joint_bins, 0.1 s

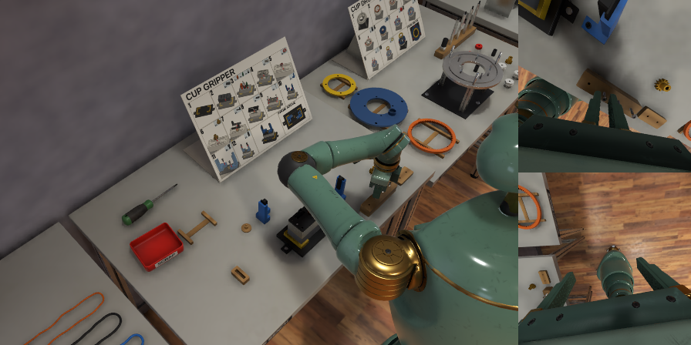R joints 141 84 -111 131 -119 130 -129, 330 -360 233, -1 0 -100, -77 -64 0, 110. L joints 94 20 -97 103 -125 98 104, 437 39 59, -1 -1 -100, 78 -63 0, 15. Torso joints 304. Base. Camera -325 598 1184, 62 -17 -76, -26 -97 0

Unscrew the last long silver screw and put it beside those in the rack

128 128 128 128 128 128 128 255 130 128 129 129 130 130 127 35 128 128 128 128
